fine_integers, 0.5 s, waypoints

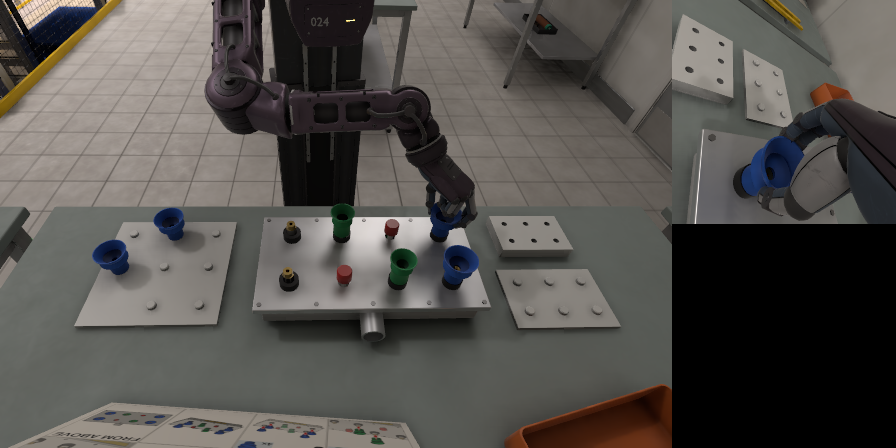R 510 128 115, 8 0 -100, 70 72 6, 34, tips 12 16 104, 20 62 105, 4 64 105, -9 36 47, -18 35 43. Base. Camera 914 -160 583, -65 15 -74, 19 98 3
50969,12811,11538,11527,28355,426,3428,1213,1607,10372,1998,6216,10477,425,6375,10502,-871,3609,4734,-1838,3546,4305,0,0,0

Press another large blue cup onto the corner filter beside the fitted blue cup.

51152,12795,11728,11538,28383,424,1924,1365,3198,10030,1973,5472,10379,453,5487,10266,-901,3547,4693,-1807,3549,4308,-12,-12,-4
